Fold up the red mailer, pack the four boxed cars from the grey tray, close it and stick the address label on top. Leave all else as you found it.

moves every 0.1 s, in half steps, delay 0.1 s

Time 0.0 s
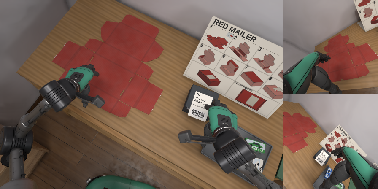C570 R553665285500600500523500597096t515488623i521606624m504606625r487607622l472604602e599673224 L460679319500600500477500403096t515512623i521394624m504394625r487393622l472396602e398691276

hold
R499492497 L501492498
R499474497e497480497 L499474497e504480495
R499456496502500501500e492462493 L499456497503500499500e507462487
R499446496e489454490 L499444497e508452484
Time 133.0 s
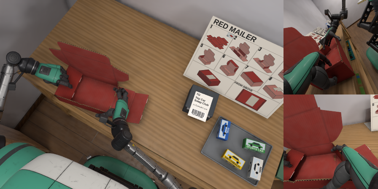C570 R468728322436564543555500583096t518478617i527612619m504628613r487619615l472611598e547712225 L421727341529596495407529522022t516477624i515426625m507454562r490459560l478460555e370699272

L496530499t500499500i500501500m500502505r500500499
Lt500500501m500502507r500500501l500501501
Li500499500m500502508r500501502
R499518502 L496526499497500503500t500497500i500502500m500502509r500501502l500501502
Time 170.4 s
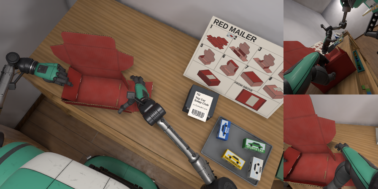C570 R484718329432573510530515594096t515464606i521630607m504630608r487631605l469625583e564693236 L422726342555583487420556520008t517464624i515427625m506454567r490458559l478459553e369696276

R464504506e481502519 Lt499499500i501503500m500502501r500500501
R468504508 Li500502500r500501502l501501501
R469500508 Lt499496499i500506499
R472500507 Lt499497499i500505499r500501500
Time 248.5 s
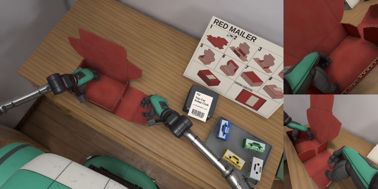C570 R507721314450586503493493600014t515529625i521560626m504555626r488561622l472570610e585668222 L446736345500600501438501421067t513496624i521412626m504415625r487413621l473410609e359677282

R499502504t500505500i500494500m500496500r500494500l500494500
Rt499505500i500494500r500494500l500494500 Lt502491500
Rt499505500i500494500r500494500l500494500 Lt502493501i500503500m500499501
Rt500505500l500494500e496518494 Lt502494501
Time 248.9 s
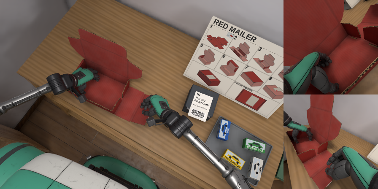C570 R507721314450586503493493600002t515535625i521554626m504550626r488554622l472563610e585668222 L446736345500600501438501421067t514496624i521412625m504414625r487413621l473410609e359677282

Rt500505500l500494500e490544486 Lt502495501i500502500
Rt500506500l501494500e483560481
Rt501509497i500495498m500498499l501495500e480566480 Lt501496501
Rt502518493i499490496m500495498e473566480
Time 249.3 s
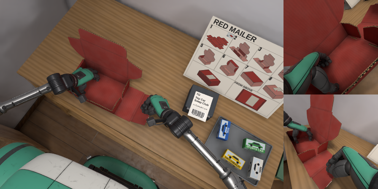C570 R507721314450586503493493600000t515540625i521551626m504550626r488551622l472555610e582678219 L446736345500600501438501421067t514496624i521412625m504415625r487413621l473410609e360677282

Rt503525488i498486493m501493496e468570482
Rt506536478i497479488m501490494e464568483 Li500501500
Rt507536478i499477488e457570484
Re450570484
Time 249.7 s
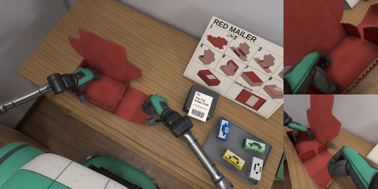C570 R507721314450586503493493600000t514548622i521551625m502548624r488550622l473553610e575692215 L446736345500600501438500421067t514496624i521412625m504415625r487413621l473410609e360678282

Rt507531480e441570485
Rt507530481e434568489 Lm500498501
Re427566491
Re419562494
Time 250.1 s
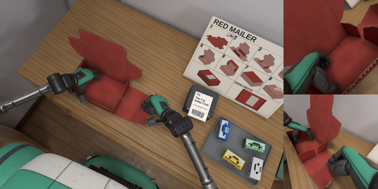C570 R507721314450586503493493600000t514549621i521551626m502548624r488550622l473553610e562706213 L446736345500600501438500421067t514496624i521412625m504414625r487413621l473410609e360678282

Re411558498
Re416546502
hold
R498502506
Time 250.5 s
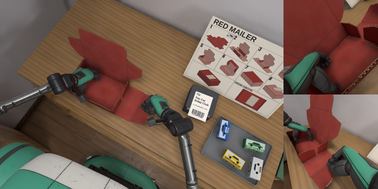C570 R507721314449586503493493600000t514549621i521551626m502548624r488550622l473553610e547715212 L446736345500600500438500421067t514496624i521411625m504414624r487413621l473410609e360678282

Lm500499501
hold
hold
R501502503506496496500
R506504500512492491500
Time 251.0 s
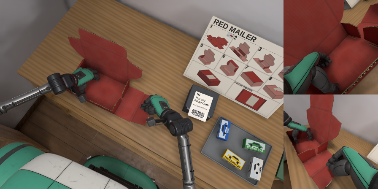C570 R507721314450586503493493599000t514549621i521551626m502548624r488550622l473553610e548715212 L446736345500600500438500421067t514496624i521412625m504414624r487413621l473410609e360678282

R510504495519486490500
R513504494524484487500
R513504492526482486500e510500465
R516504491527482484500
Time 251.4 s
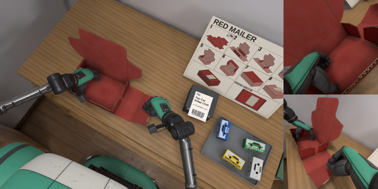C570 R510721312457589511483480596000t514549621i521551626m502548624r488550622l473553610e550714206 L446736345500600500438500421067t514496624i521412625m504414624r487413621l473410609e360678282

R516504491527482484500
R516506491527482484500
R516506491526480486500
R517506493528480487500
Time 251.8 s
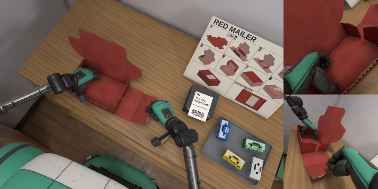C570 R513722310464590524467464588000t514549621i521551626m502548624r488550622l473553610e554713199 L446736345500600500438500421067t514496624i521412625m504414624r487413621l473410609e360678282

R519506494528482487500
R517506493526482486500
R517508493527482484500
R517510495527482484500
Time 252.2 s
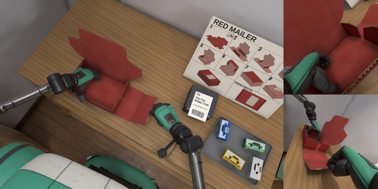C570 R518722308470587539450451572000t514549621i521551626m502548624r488550622l473553610e558710193 L446736345500600500438500421067t514496624i521412625m504414624r487413621l473410609e360678282

R515520493528482487500
R513528494527482489500
R508548494521488495500
R502560501515492501500
